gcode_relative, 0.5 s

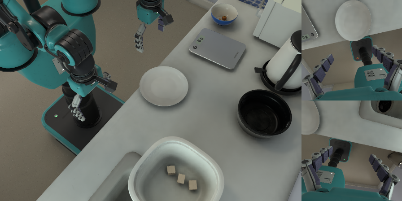R 450 -174 190, 0 0 -100, 0 -100 0, 113. L 439 138 204, 0 0 -100, 0 -100 0, 116. Camera 831 -394 878, -31 41 -86, 81 59 -1

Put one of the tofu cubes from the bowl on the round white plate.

T1 G91 G1 X115.8 Y1.0 Z-8.9 A0.4 B-1.3 C8.1 S43.9
T2 G91 G1 X-21.3 Y74.8 Z-0.4
